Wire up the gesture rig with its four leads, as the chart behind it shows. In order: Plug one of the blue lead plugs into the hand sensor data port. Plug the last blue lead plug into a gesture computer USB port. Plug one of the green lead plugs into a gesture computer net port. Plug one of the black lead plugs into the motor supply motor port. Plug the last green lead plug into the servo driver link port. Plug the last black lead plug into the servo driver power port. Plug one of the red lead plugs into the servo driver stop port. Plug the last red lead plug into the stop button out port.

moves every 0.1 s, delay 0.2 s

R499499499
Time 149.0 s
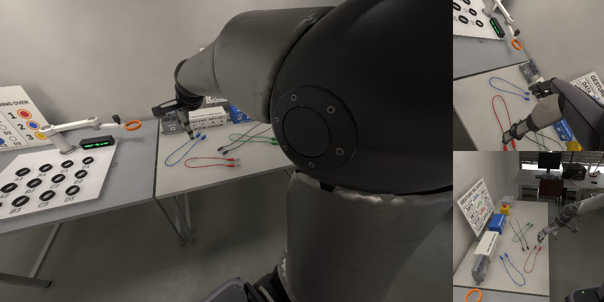C544 R469568352500600499450500586080t513490603i518589604m503589605r489590602e518508270

hold
Ri501500500r500491501
Rm501500500r500464495
Ri502500500m502500500r502447472
Rr502458456
Rr502483465
R500500499r501497483
Rr500499494
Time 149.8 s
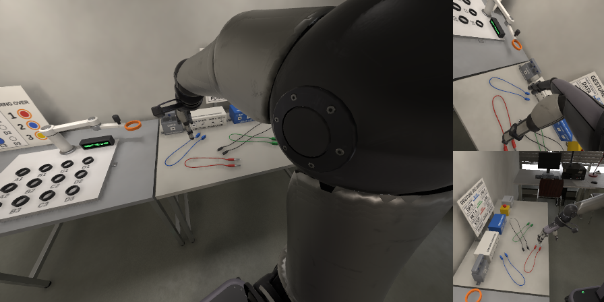C544 R469568352500600499450500586080t513490603i520589604m505589605r491534568e518508270

Rr500500495
R499499500
R496498501501500502500
R491496504503500505500
R485493507505500509500e497501501
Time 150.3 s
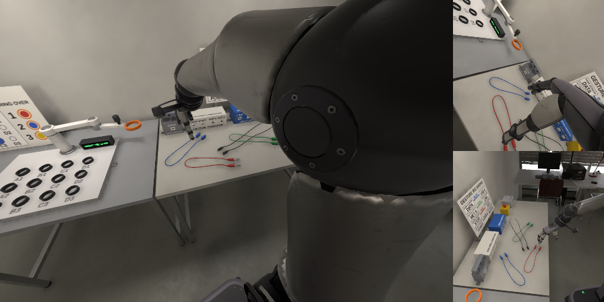C544 R469568352500600499449500586080t513489603i520589604m505589605r491534556e519508270

R479489511508500512500e494501500
R475485515511501515500e492502500
R473480519514503518500e493502502
R474476524517506521500e493502502
R478471529519510522500e492503503
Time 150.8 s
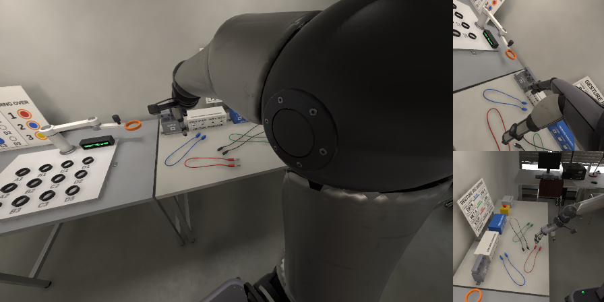C544 R461565357485598509451484586080t513489603i520589604m505589605r492534555e516509270

R486469533521516522500
R496468536521521520500
R508469537521527519500e489504504
R522473536519533516500e489504505
R537482532515540513500e490505506
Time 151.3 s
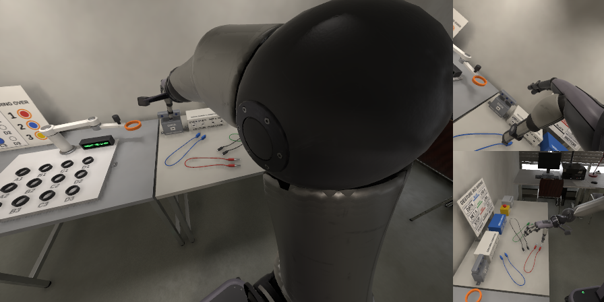C544 R454553369463585537474452584080t513489603i520589604m505589605r492534555e513510271

R549492527510546512500e489506508
R555505519503551514500e488509513
R556519510497554517500e488511519
R544538502490555525500
R525558494487556537500
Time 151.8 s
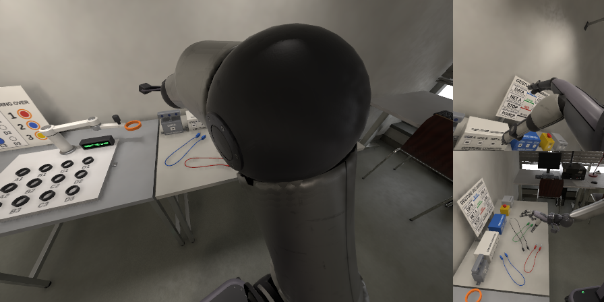C544 R469546383479567571531436570080t513489603i520589604m505589605r492534555e509512274

R506575485486558544500
R495585474485560543500e481539549
R491586462482560537500
R489579452479558529500
R487568446477554521500
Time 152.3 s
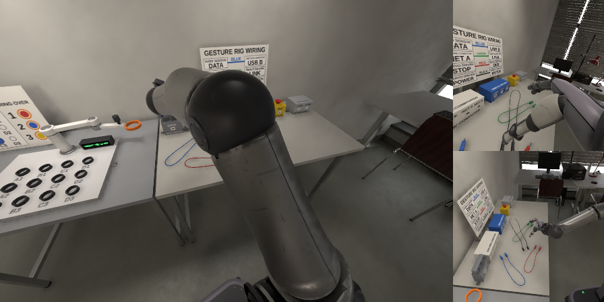C544 R481570380501576565595479523080t513489603i520589604m505589605r492534555e502522289

R485555445475548514500
R484543448475541508500
R486531454476534505500
R488522461479527502500
R491514470483521501500
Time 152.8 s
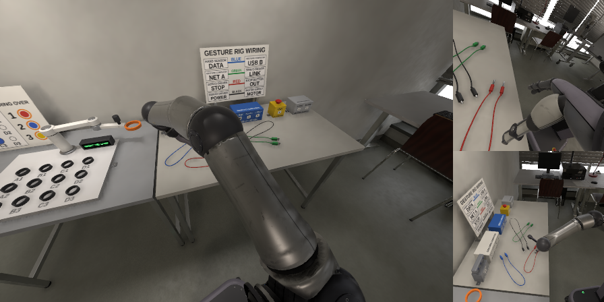C544 R476598358513594532587504451080t513489603i520589604m505589605r492534555e497539303

R494508479488515500500
R497504487492509500500
hold
hold
hold
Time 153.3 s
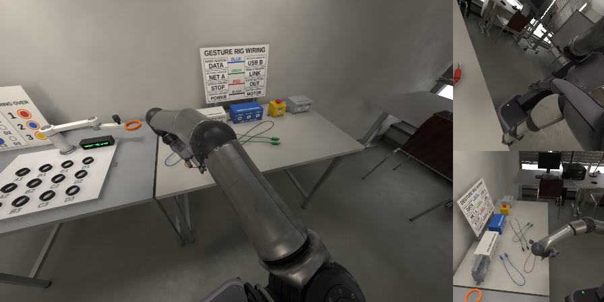C544 R472605345517598504569491428080t513489603i520589604m505589605r492534555e495548308

hold
hold
hold
R500498498
hold
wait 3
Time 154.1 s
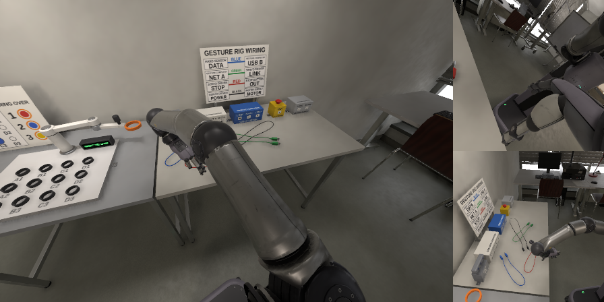C544 R472605345517599502568490428080t513489603i520589604m505589605r492534555e496549308

B503498501
B510494502
B520487504
B530481506
B539476507
B546473509
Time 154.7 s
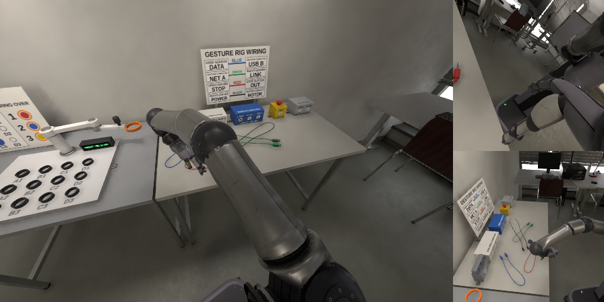C544 R472604345517598503568490428080t513489603i520589604m505589605r492534555e496549310

R499500501 B551469510
B555466511
B557465511
B558465512
B557465512
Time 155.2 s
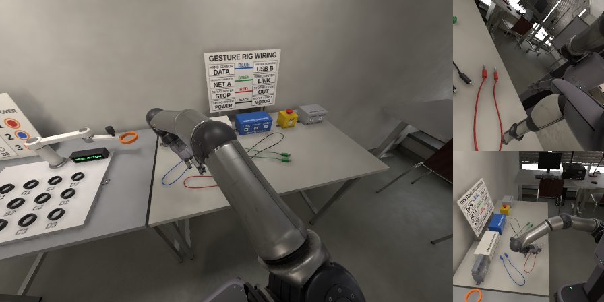C544 R472605345517599503568490428080t513489603i520589604m505589605r492534555e495549312

B555467511
B550470509
B543473508
B536478507
B528483506
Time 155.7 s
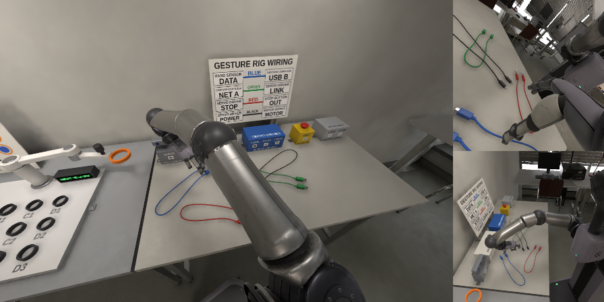C544 R472605344517599502568490428080t513489603i520589604m505589605r492534555e496548310

B518489504
B508494502
hold
hold
hold
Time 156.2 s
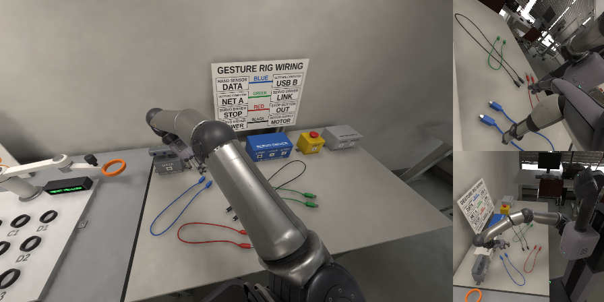C544 R472605344517599502568490428080t513489603i520589604m505589605r492534555e496548307

hold
hold
hold
hold
R498518501500494500500t500506501i500491501m500493500e500510505
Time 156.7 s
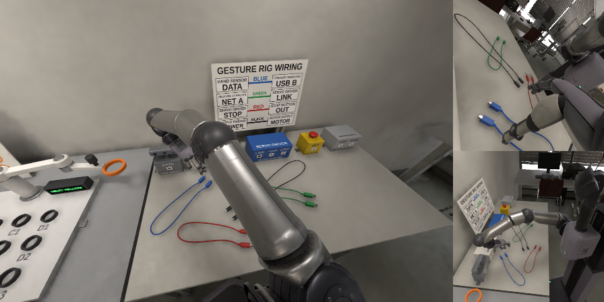C544 R472605345517599502568490428080t513489603i520589604m505589605r492534555e496549308

R496537504500489500500t500512501i500485501m500488500
R495551504500486500500t500513501i500487500m500488500
R495549503501487500500t500512500i500489500m500488500
R497534500501491500500t500512500i500488500m500488500
R499517499t500513500i500488500m500488500
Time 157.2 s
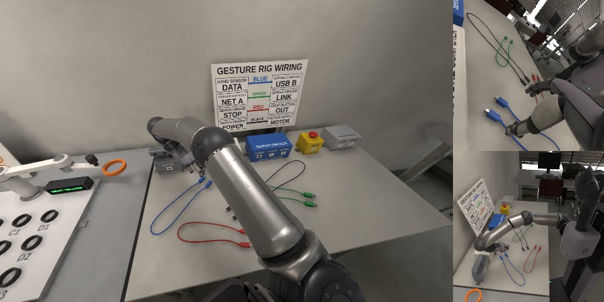C544 R471615346517598504575490435064t513500605i520575605m505579605r492534555e494554310

R500505499t500512500i500489500m500488500
Rt500510500i500495500
Rt500503500i500496500m500495500
Rt500503500m500496500
Rt500504499i500496499m500497499
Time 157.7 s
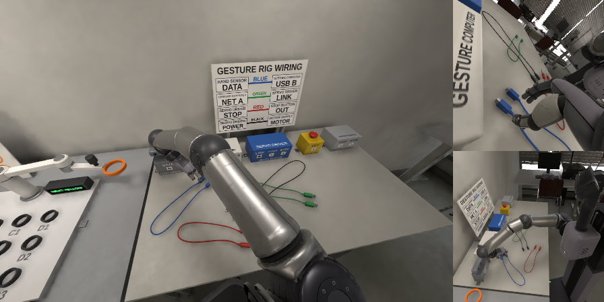C544 R470624346517598506580490441029t513518605i520559605m505561605r492534555e493558310

R502504501t500502500i500499500m500499500
R507513505500499500500t500501500
R510522508
R510527507
R507524504
R504517501
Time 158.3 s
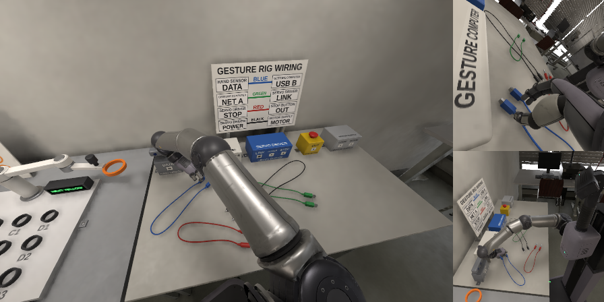C544 R472627348517598506580490441023t513521605i520557605m505558605r492534555e493560311

R501509500t500502500i500499500m500499500
R500505499t501509498i499495499m500496499r500500499
Rt500502500i500498500m500499500r500500501
R500501499t500508498i500495499m500495499r500500499
Rt499499500i501500500m500498500r500500501
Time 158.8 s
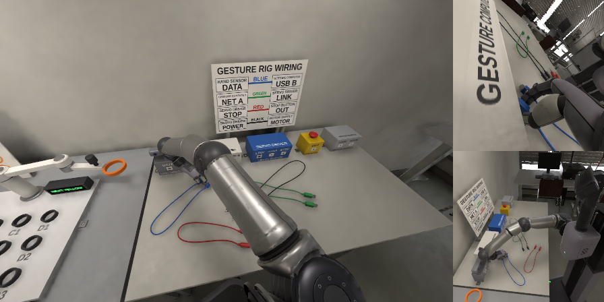C544 R474634349517598506580490441019t513524604i520555605m505556605r492534555e494565312

Rt500502500i500498500r500500499
Rt501509498i499495499m500496499r500500498
Rt502517494i498491497m500492496
Rt502517493i499491497m500492496r500500498
R500497498i499490497m499492497r500500498
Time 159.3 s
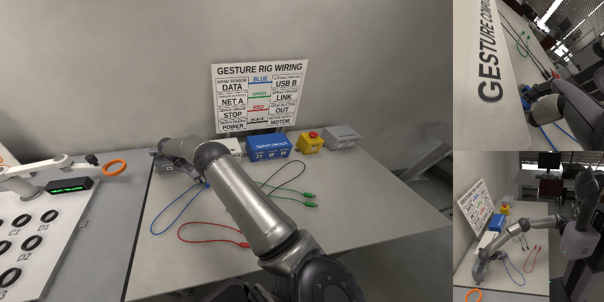C544 R474635349517598506580490441010t513529603i520551605m505552605r492534554e494565312

R500494498r500500498
R500487498t501515494r500500498
R500480499r500500498
R500474499
R500469499r500501498
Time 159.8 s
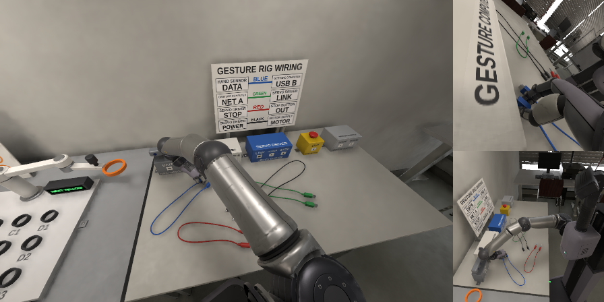C544 R474633349516598506580490441007t513531603i520550605m505551604r492534551e494564312

R500473499
R500483499
Rr500501498
hold
hold
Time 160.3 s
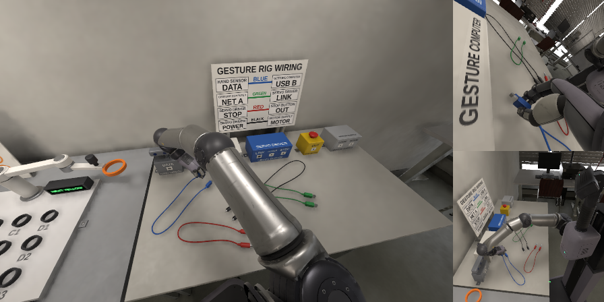C544 R474623349516598506580490441007t513531603i520550605m505551604r492535549e495558312

R497494497504496508500
R494490494509491515500
R489487491513486524500e534445494
R484489487515484529500e541447492
R479492485515482534500
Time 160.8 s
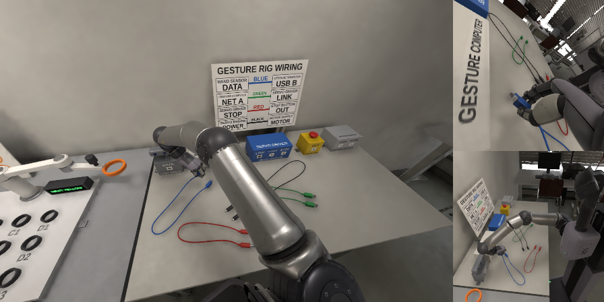C544 R473622349509599510583498444007t513531603i520550605m505551604r491536547e498552311

R476495484514482535500
R474497484511482536500
R473499484509482537500
R472501485507482538500
R472503486505483538500
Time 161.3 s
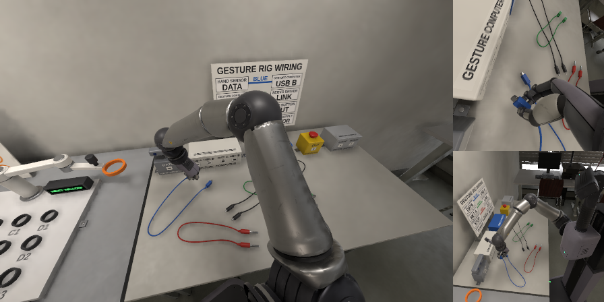C544 R464619344461588527583546470007t513531603i520550605m505551604r491536547e515533308

R472504488503483538500
R472506490501483538500
R474508493499484537500
R478511496498485535500
R483512500497488531500
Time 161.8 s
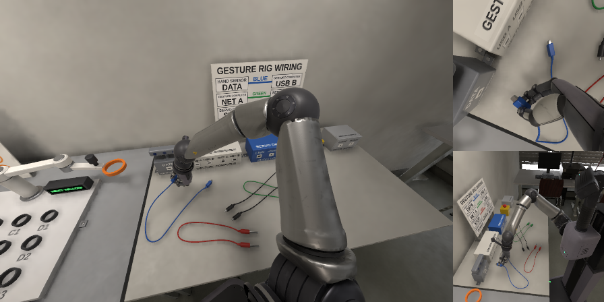C544 R450620339416551516551586492007t513531603i520550605m505551604r491536547e531536313

R489513505497491525500
R496510506498495516500
R499507505
R500503502500499503500
hold
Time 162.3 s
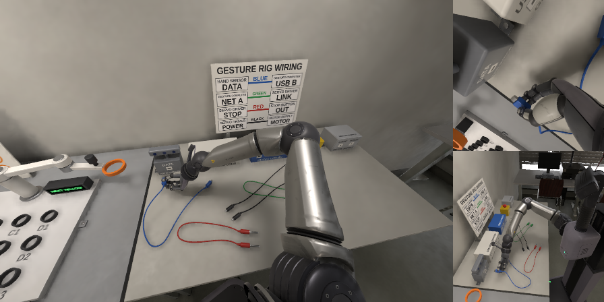C544 R443623338401511499512599494007t513531603i520550605m505551604r491536547e546561322

hold
hold
R499504508
R498508517
R497511524500499500500
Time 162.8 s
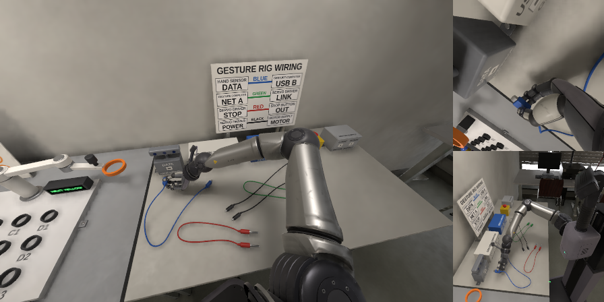C544 R443624339401510498510599494007t513531603i520550605m505551604r491536547e547562322

R496511525
R496509523
R497506519
R498503515
R499500511
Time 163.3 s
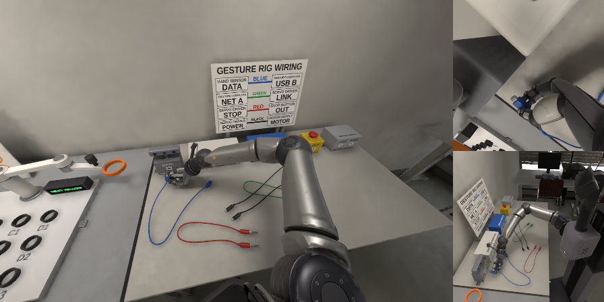C544 R442628348401510497510599494007t513531603i520550605m505551604r491536547e545570324

R498499508i498490496r500501500
R498499505
R498500503
R498500501
R499500501
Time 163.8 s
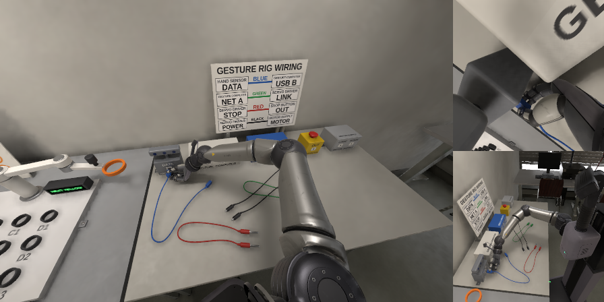C544 R441629353401510497510599494007t512531603i520550605m505551604r491536547e543573324

R500499501
R502498501
R502498501
R501499502499500502500
R498500502499500503500
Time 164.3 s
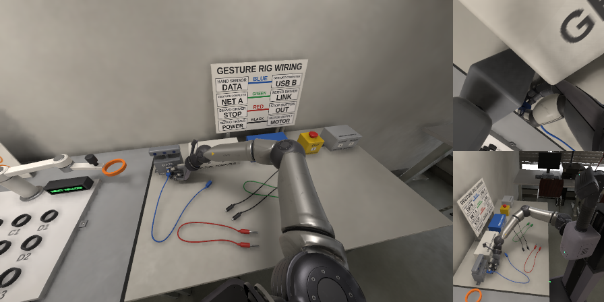C544 R441629354401510497510599494007t512531603i520550605m505551604r491537547e543573324

R498500503500500500500
R497499504501500496500
R498499503502500495500t504515494
R498498503
hold
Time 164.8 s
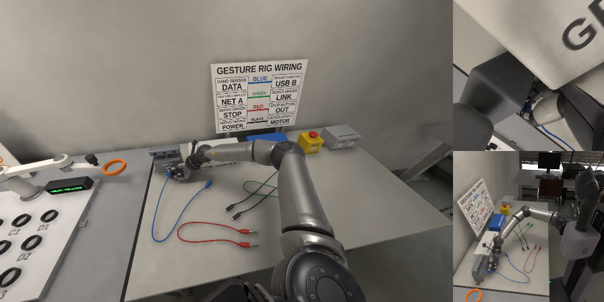C544 R441629355401510497510599494007t511531603i519550605m504551605r491537547e543574325

hold
R499499504499502503500t506518493i498489496m500490496
R498499506499503506500t506520491i498488495m500489495
R497499507500503502500t506521491i498487495m500488495
R497497508501503497500
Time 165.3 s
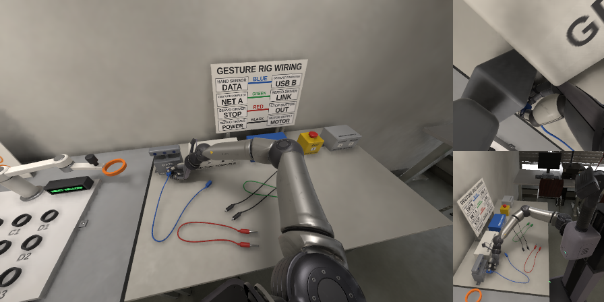C544 R441629355401511497511599494006t511531603i519550605m504551605r491537547e542574325

R498497509501502498500t507522491
R499498510500502502500
R499499509500502503500
R499497508501502501500
R497497507
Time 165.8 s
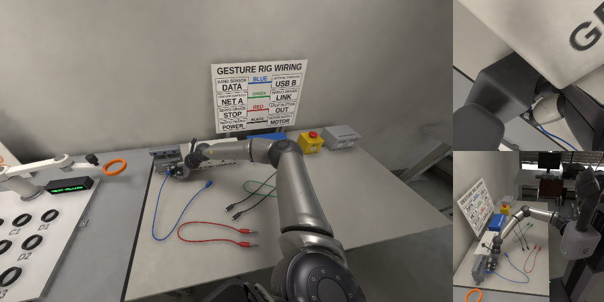C544 R440629357401511499511599493006t511531603i518550605m505551605r491537547e542574325

R497498506
R498499504501500500500
R499500500501498500500
R499500498
R500500496500498500500
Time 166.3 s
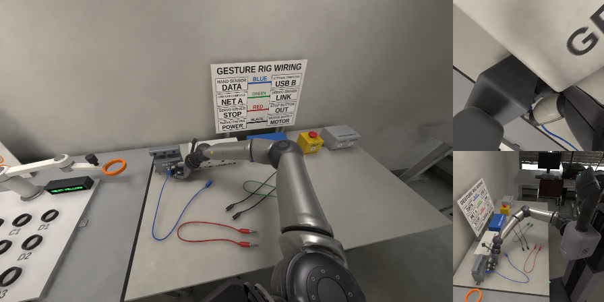C544 R440629357401511500511599494006t510531603i518550605m505551605r491537547e541574325

R500500496500498500500
hold
hold
hold
R499500498t506526486i498485493m499487493
